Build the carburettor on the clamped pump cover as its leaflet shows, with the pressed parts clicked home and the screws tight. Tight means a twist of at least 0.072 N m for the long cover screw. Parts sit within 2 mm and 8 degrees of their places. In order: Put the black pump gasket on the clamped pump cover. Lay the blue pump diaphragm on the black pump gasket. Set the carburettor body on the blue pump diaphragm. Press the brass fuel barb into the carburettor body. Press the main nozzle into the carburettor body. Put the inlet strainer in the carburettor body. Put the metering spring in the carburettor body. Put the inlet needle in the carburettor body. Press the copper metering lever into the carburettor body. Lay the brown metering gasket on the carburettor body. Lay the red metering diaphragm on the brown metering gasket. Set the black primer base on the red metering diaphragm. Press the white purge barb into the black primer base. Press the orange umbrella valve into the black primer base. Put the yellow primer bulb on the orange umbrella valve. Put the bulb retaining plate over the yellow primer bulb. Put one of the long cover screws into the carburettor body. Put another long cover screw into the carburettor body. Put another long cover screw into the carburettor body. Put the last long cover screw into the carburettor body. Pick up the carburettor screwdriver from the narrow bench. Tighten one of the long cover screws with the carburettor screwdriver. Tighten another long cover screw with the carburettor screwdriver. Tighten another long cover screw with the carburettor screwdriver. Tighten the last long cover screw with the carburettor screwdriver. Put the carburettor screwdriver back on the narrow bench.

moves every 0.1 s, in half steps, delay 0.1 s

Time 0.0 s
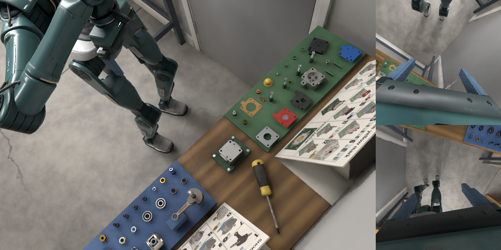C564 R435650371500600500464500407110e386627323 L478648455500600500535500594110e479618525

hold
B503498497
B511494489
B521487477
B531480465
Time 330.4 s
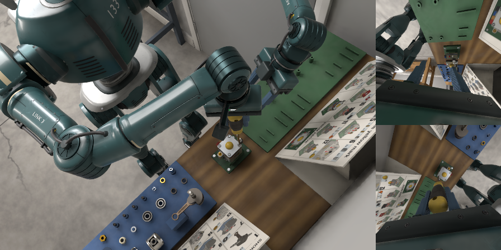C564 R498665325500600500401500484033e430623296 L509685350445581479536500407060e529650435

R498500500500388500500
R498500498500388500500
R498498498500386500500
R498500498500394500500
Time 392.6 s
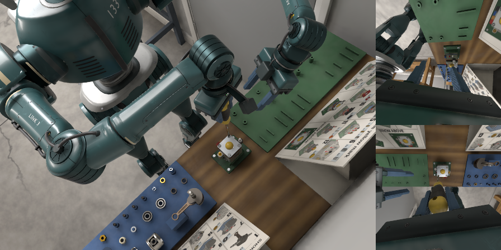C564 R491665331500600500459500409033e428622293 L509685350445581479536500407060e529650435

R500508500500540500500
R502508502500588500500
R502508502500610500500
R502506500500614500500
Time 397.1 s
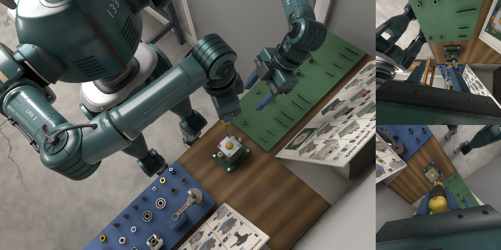C564 R492665331499600500451499587033e428618294 L509685350445581479536500407060e528650435

R500502502500386500500
R498500502500386500500
R498498500500388500500
R498498498500388500500
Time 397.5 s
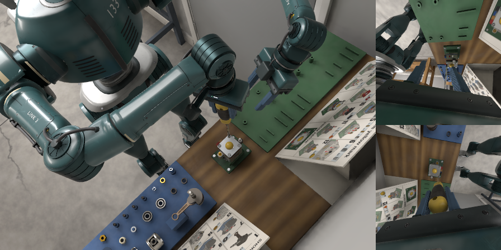C564 R492665332499600499403500523033e428620294 L509685350445581479536500407060e528650435

R498498498502386502500
R498500500502386502500
R498500500500388500500
R498500500500388500500
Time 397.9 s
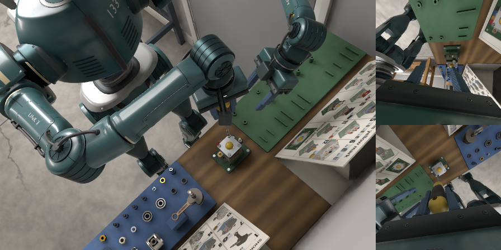C564 R492665331499600500411499454033e428621294 L509685350445581479536500407060e528650435

R498500498500394500500
R500504498500432500500
R500508500500480500500
R500508502500542500500
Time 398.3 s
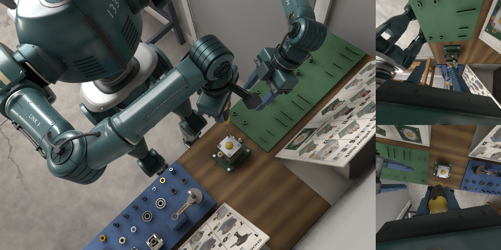C564 R491665331500600500461499408033e428622293 L509685350445581479536500407060e528650435

R500506502500588500500
R502506500500608500500
R502504500500614500500
R502504500500614500500
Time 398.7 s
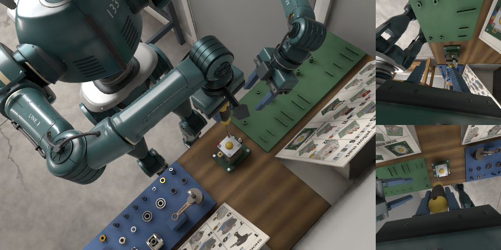C564 R491666331500600499422500437033e428622293 L509685350445581479536500407060e528650435

R502504500500614500500
R502504500500616500500
R502504500500616500500
R502504500500614500500
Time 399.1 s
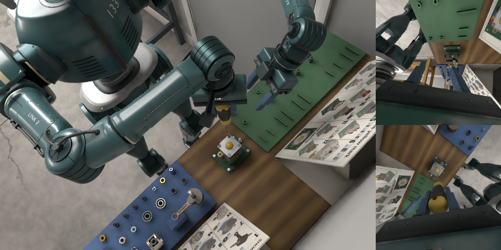C564 R492666331500600500403500524033e428620294 L509685350445581479536500407060e528650435

R502504500500614500500
R502504500500616500500
R502502500500616500500
R502502500500614500500
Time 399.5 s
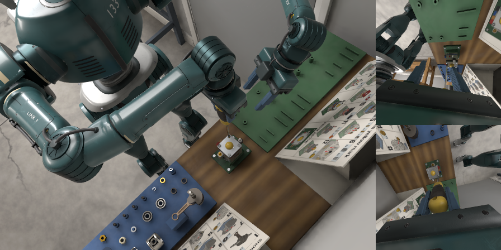C564 R492666331500600500451500587033e428619294 L509685350445581479536500407060e528650435

R500502500500614500500
R500502498500614500500
R500502498500614500500
R500502498500612500500
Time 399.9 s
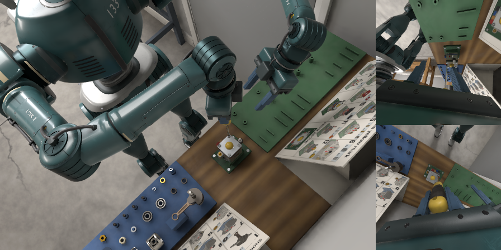C564 R492666331500600500521500598033e427617294 L509685350445581479536500407060e528650435

R500502500500614500500
R498502500500614500500e496482502
R498502500500614500500
R498502500500612500500
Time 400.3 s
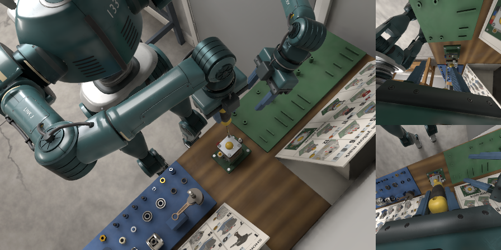C564 R492666330500600500586500551033e427614294 L509685350445581479536500407060e529650435

R498502500500612500500
R500502500500612500500
R500502500500606500500
R500502500500568500500
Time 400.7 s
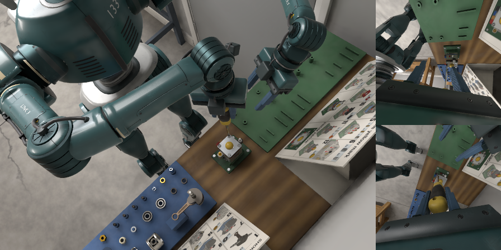C564 R492666330500600500596500473033e426611295 L509684350445581479536500407060e529650435

R500502500500526500500
hold
hold
R500498500
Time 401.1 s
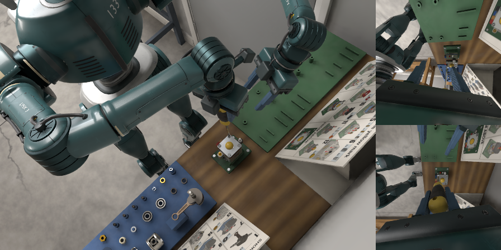C564 R492666330500600500584500445033e426610295 L509685350445581479536500407060e529650435

R500494500500492500500
R500492500500454500500
R502496500502414500500
R502500500502392500500
